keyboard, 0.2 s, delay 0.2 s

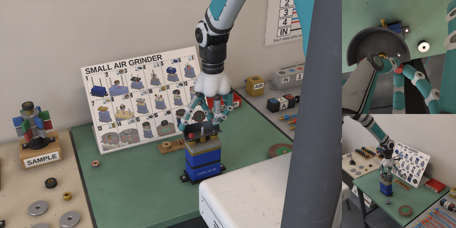R 93 579 898, 2 100 -5, 69 -5 -72, 11, tips 0 -11 146, 97 -32 141, 8 11 146, -9 13 145, -97 -32 141. Base. Camera 775, -3 53 85, 100 5 0

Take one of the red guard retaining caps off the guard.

> d24 f10 w10 q9 x11 middle 1 1 1 little 2 1 1
